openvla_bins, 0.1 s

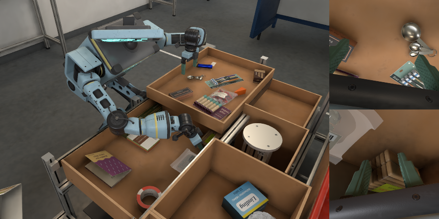R 181 185 1381, 41 58 70, -36 -60 71, 45. L 146 -245 1581, -2 78 62, 62 -48 62, 110. Base. Camera 1451, 2 -78 -63

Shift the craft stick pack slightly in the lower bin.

130 126 130 128 128 128 104 128 128 128 128 128 128 255 128 128 128
